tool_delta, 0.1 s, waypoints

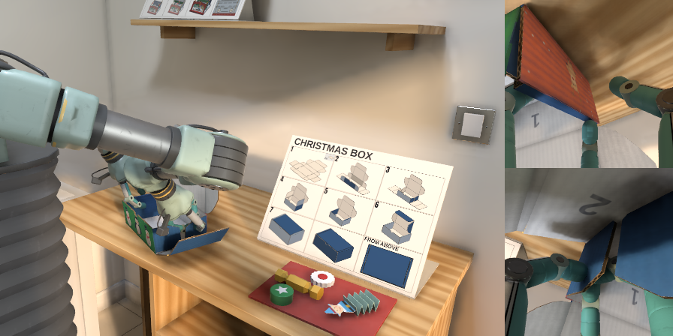R -133 492 1013, 41 81 43, -71 -1 71, 0, tips 0 -10 132, 5 5 133, -5 5 133. L -297 469 1176, 44 84 31, -64 6 77, 58, tips 0 31 147, 33 -24 147, -34 -18 146. Base. Camera 540, 1 31 95, 100 -3 0

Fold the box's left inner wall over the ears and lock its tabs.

R505499499501501499503t500498500i502501500m498501500 L505506510499501506484t500495500i501505500m504501500 B500500500
